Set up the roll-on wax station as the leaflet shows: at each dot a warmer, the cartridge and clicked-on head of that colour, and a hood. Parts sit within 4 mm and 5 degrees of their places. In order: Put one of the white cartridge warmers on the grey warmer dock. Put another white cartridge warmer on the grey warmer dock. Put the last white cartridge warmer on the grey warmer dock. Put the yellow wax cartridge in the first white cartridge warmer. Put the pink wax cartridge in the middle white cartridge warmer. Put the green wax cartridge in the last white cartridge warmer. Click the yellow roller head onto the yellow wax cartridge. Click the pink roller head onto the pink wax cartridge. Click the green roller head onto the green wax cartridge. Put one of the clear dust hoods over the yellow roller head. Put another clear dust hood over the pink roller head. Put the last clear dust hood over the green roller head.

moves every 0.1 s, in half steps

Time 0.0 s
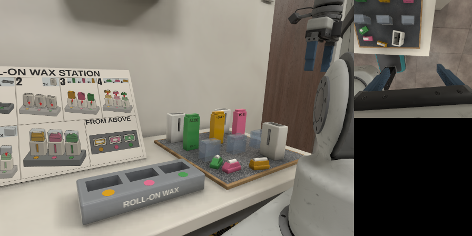C512 R597497401501600501579498562110e560412321

R500500500500500500460
R496502501500500500460
R492506500500502500460
R485514502500504500500
R478522504500506500500
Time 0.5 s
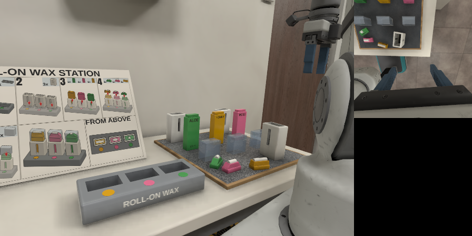C512 R594499401501600501580498560075e560412321

R471532506500508500500
R463540505500510500500
R456546508500512500500
R450554508500514500500
R450558508500514500500
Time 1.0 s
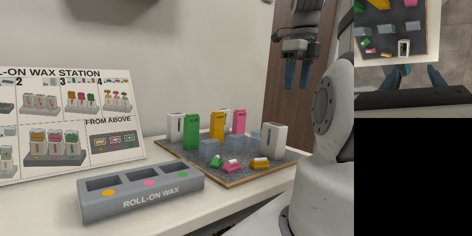C512 R583512403502600500586498551067e559413324

R450558506500514500500
R456556506502514501500
R467556505501512502500
R479552502499510502500
R489546503500508500500
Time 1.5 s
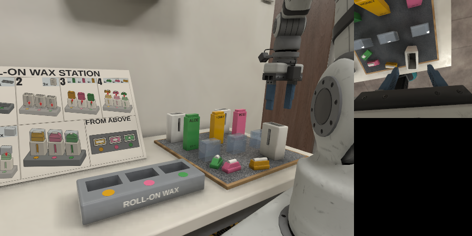C512 R574527404502600500591499541067e558415331

R496534501500506500500
R499522502502504501500
R500512500
R500504500500502500500
hold
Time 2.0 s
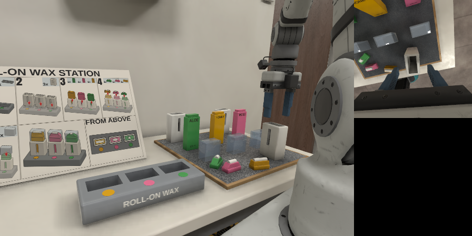C512 R573531404501600500592498538067e559416335

hold
R500500500
R500504500
R501512498
R499520498
R498528499
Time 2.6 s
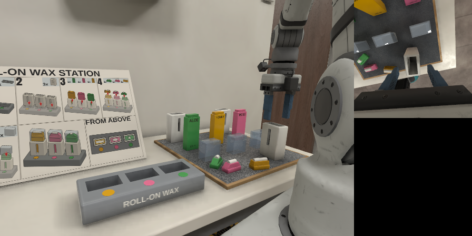C512 R573534404501600500592499538067e559416336

R498536501
R500540500
R500538500
R498534499
R498524499
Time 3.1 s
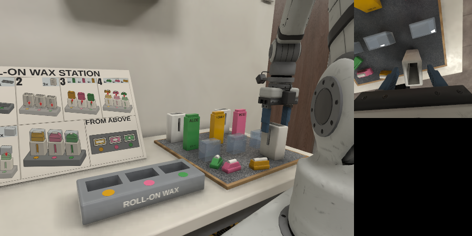C512 R573543404501600500592499538067e560419343

R498514499
R500504500
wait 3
R500500500500500500460
R500500500500500500460
R500500500500500500460
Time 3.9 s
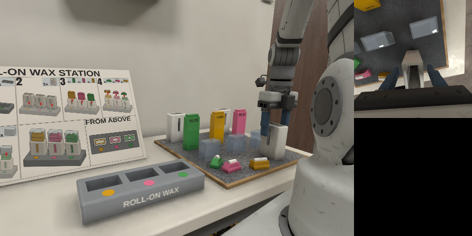C512 R573545404501600500592498538067e561420344

R500500500500500500460
R500500500500500500460
R500500500500500500460
R500500500500500500460
hold
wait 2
